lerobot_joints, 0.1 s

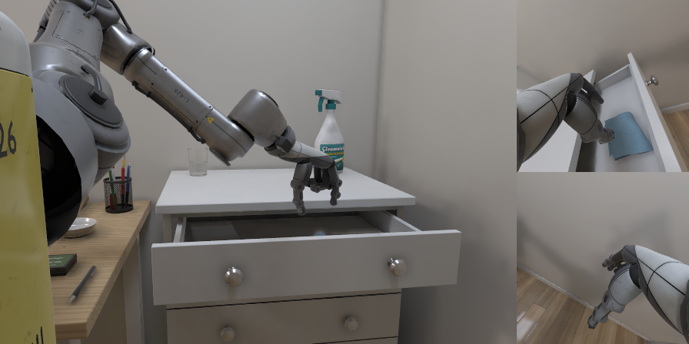R joints 110 41 -59 92 -101 101 -108, 556 22 358, 0 0 -100, 100 0 0, 104, tips 9 -10 133, 25 112 135, 7 113 135, -11 113 131. L joints 46 126 -81 131 26 -27 91, 461 589 122, 15 11 -98, -94 -30 -18, 39, tips 12 -13 134, 16 -89 136, 6 -47 80, -11 -44 71. Torso joints 549. Camera 226 -146 320, 14 97 -17, 99 -15 0
{"right_j1.pos": 109.7, "right_j2.pos": 41.3, "right_j3.pos": -58.9, "right_j4.pos": 92.0, "right_j5.pos": -100.6, "right_j6.pos": 100.9, "right_j7.pos": -107.8, "right_grip.pos": 100, "right_thumb_x.pos": 8.8, "right_thumb_y.pos": -10.0, "right_thumb_z.pos": 133.1, "right_index_x.pos": 24.9, "right_index_y.pos": 112.2, "right_index_z.pos": 134.9, "right_middle_x.pos": 6.5, "right_middle_y.pos": 112.7, "right_middle_z.pos": 135.4, "right_ring_x.pos": -11.4, "right_ring_y.pos": 113.1, "right_ring_z.pos": 131.4, "left_j1.pos": 46.1, "left_j2.pos": 126.4, "left_j3.pos": -80.7, "left_j4.pos": 130.7, "left_j5.pos": 26.5, "left_j6.pos": -26.8, "left_j7.pos": 90.9, "left_grip.pos": 38, "left_thumb_x.pos": 12.3, "left_thumb_y.pos": -12.6, "left_thumb_z.pos": 134.3, "left_index_x.pos": 16.4, "left_index_y.pos": -88.9, "left_index_z.pos": 135.7, "left_middle_x.pos": 6.2, "left_middle_y.pos": -46.7, "left_middle_z.pos": 80.5, "left_ring_x.pos": -10.6, "left_ring_y.pos": -43.6, "left_ring_z.pos": 71.3, "t1.pos": 548.9}

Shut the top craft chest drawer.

{"right_j1.pos": 109.7, "right_j2.pos": 41.4, "right_j3.pos": -58.9, "right_j4.pos": 92.0, "right_j5.pos": -100.6, "right_j6.pos": 100.9, "right_j7.pos": -107.8, "right_grip.pos": 100, "right_thumb_x.pos": 8.8, "right_thumb_y.pos": -9.9, "right_thumb_z.pos": 133.1, "right_index_x.pos": 24.9, "right_index_y.pos": 112.2, "right_index_z.pos": 134.9, "right_middle_x.pos": 6.5, "right_middle_y.pos": 112.7, "right_middle_z.pos": 135.4, "right_ring_x.pos": -11.4, "right_ring_y.pos": 113.0, "right_ring_z.pos": 131.4, "left_j1.pos": 45.8, "left_j2.pos": 126.4, "left_j3.pos": -79.9, "left_j4.pos": 130.8, "left_j5.pos": 27.8, "left_j6.pos": -27.2, "left_j7.pos": 90.2, "left_grip.pos": 37, "left_thumb_x.pos": 12.4, "left_thumb_y.pos": -12.6, "left_thumb_z.pos": 134.4, "left_index_x.pos": 16.4, "left_index_y.pos": -89.0, "left_index_z.pos": 135.7, "left_middle_x.pos": 6.2, "left_middle_y.pos": -46.7, "left_middle_z.pos": 80.6, "left_ring_x.pos": -10.6, "left_ring_y.pos": -43.6, "left_ring_z.pos": 71.8, "t1.pos": 548.9}
